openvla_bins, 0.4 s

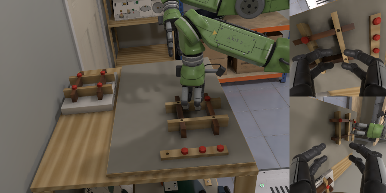R 113 -173 1051, 8 97 -22, -8 -22 -97, 57, tips 18 -37 146, 18 37 146, -18 37 147, -18 -37 147. L 153 27 899, 11 84 54, -27 54 -79, 22, tips 18 20 131, 18 -18 130, -18 -17 131, -18 17 130. Base. Camera 606, -11 -84 -53

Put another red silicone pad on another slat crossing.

128 128 128 128 128 128 117 128 128 128 128 128 128 128 128 128 128 128 128 97 176 79 128 128 128 57 128 127 128 128 128 128 128 128 128 128 128 128 128 128 128
